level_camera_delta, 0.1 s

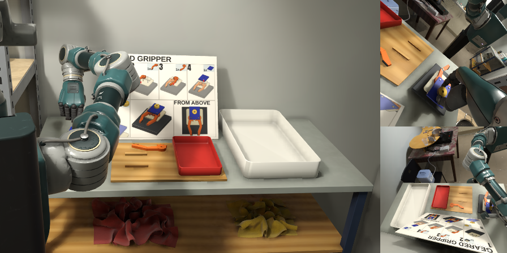R -314 571 1241, 0 100 1, 19 1 -98, 11, tips 15 29 124, 15 65 126, 6 45 63, -10 43 56, -22 41 51. Base. Camera 656, 3 41 91, 100 -7 0

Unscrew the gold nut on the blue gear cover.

R499499501500500500489t499515495i503481494m500500500r500499500l501500501 B500500500
